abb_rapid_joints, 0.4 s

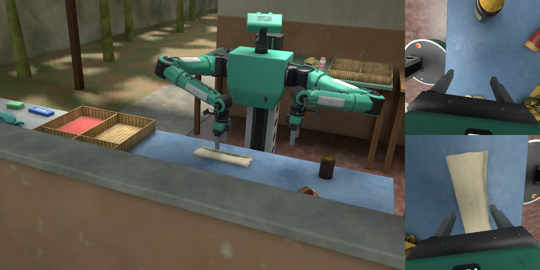R joints 100 22 -109 103 96 -74 -11, 533 -37 77, -1 -1 -100, -100 0 1, 80. L joints 79 64 -73 121 90 -99 -33, 482 304 153, 0 0 -100, 100 0 0, 85. Torso joints 556. Base. Camera 2157 549 903, -84 -35 -41, -40 92 2
T_ROB_R: MoveAbsJ [99.5,21.9,-108.8,103.3,95.5,-73.7,-11.1], vmax, fine, tool0;
T_ROB_R: g_MoveTo 79.7;
T_ROB_L: MoveAbsJ [79.5,63.5,-72.8,121.5,89.8,-98.9,-32.8], vmax, fine, tool0;
T_ROB_L: g_MoveTo 84.6;
Set_torso [555.7];
Set_base [0.0,0.0,0.0];

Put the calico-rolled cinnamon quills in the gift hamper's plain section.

T_ROB_R: MoveAbsJ [99.4,20.3,-109.5,101.0,95.9,-72.5,-11.9], vmax, fine, tool0;
T_ROB_L: MoveAbsJ [79.4,72.4,-72.7,117.5,90.4,-97.6,-45.3], vmax, fine, tool0;
T_ROB_L: g_MoveTo 89.2;
Set_torso [553.4];
Set_base [0.0,-0.1,0.0];
